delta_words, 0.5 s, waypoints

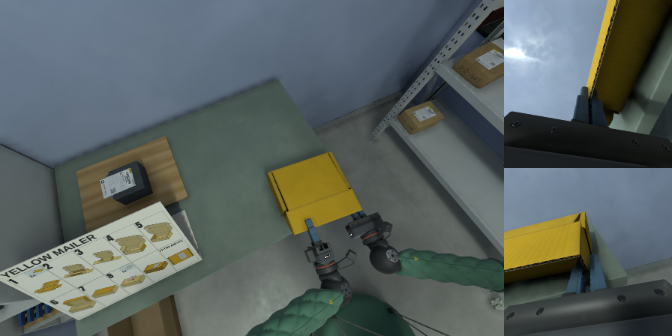R 325 819 217, -33 14 93, 94 0 33, 8. L 160 769 132, -32 -10 94, -3 100 9, 2. Base. Camera 1655, -3 92 39, 100 3 0

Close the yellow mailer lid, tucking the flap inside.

R right 1 up 1 ccw 1 close 1 L right 0 tipnear 1 close 2 B500500500
